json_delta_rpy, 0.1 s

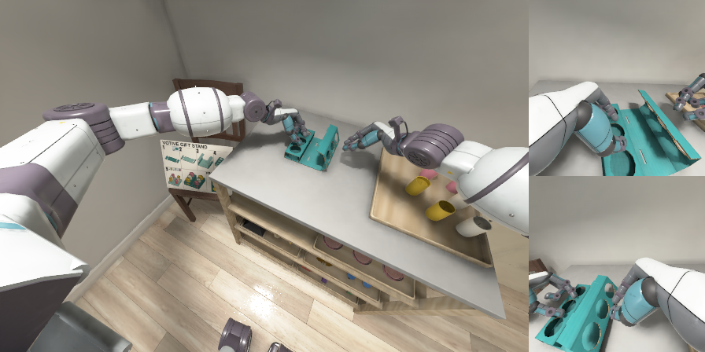R 783 -76 934, 8 66 -74, 99 -12 -1, 0, tips 21 41 153, 25 69 155, 8 54 93. L 807 103 893, -8 -67 -74, -99 12 1, 22, tips 22 -29 153, 22 -88 155, 9 -54 93. Base. Head 22 52. Camera 207 28 1376, 57 23 -79, 38 -93 0

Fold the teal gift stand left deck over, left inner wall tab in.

{"right": {"thumb": {"thumb_x": 0.1, "thumb_y": 1.2, "thumb_z": 0.0}}, "left": {"grip": 0.24}}
